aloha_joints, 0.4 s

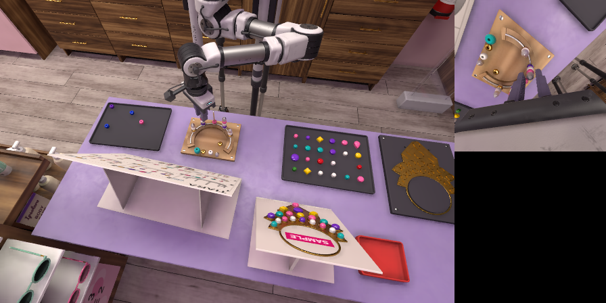R joints -79 97 75 128 75 97 -21, 592 86 84, 0 0 -100, -50 -87 0, 22. Torso joints 595. Base. Camera 1027 354 714, -46 -19 -87, -35 93 -1
[-1.375, 1.701, 1.302, 2.232, 1.301, 1.698, -0.374, 0.20, 0.595, 0.000, 0.000, 0.000]

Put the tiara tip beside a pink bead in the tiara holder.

[-1.373, 1.699, 1.302, 2.228, 1.302, 1.701, 0.520, 0.20, 0.595, 0.000, 0.000, 0.000]
